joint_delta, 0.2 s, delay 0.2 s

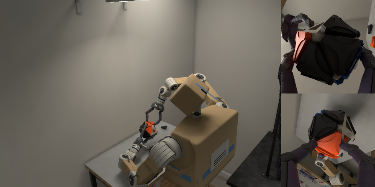R joints 118 31 -101 100 -57 20 -43, 452 -102 218, 18 47 -87, -82 -42 -40, 43, tips 0 -29 146, 0 30 146. L joints 32 3 -24 66 -54 27 5, 455 -64 153, 20 -94 28, 15 -26 -96, 115, tips 0 66 148, 0 -66 148. Torso joints 467. Base. Camera -529 935 1020, 67 -64 -38, -71 -70 -5

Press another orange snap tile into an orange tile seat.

R505505501501496505498486t500502500i500497500 L500500500500500500500485t500465503i500539503 B500500500
